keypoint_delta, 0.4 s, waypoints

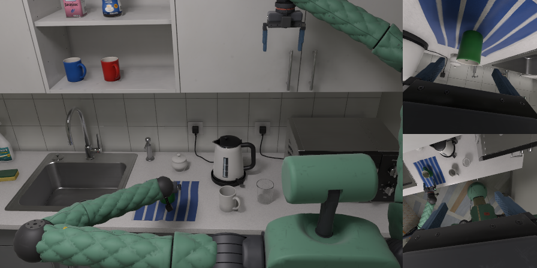R 273 361 1259, 0 100 0, 100 0 -6, 110. L -190 988 1286, -6 62 78, -100 0 -8, 110. Camera 2027, -1 49 87, 100 3 0

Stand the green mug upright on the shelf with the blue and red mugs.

R500500500500500500500500500 L491573593501501500501499500
